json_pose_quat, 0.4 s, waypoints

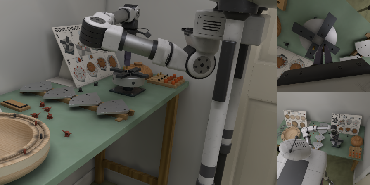R 606 -175 144, 1 0 -100, -71 71 -1, 7. Base. Camera -36 1031 468, 41 -86 -32, -89 -45 8
{"arm": {"position": [0.606, -0.175, 0.144], "rotation": [0.004, -0.382, 0.924, -0.003], "gripper": 0.007}, "base": [0.000, 0.000, 0.000]}

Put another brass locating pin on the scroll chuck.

{"arm": {"position": [0.607, -0.171, 0.135], "rotation": [0.004, -0.382, 0.924, -0.001], "gripper": 0.000}}
